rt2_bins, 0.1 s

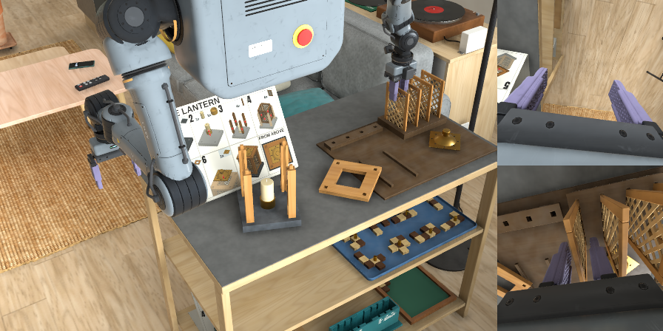R 327 -711 967, 0 0 -100, 1 -100 0, 30. L 275 280 1062, 0 0 -100, 0 100 0, 94. Base. Camera -991 533 1966, 72 -36 -59, -48 -87 -5

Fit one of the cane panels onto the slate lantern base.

0 128 128 126 128 128 128 146 128 128 128 128 128 128 0 128 128 128
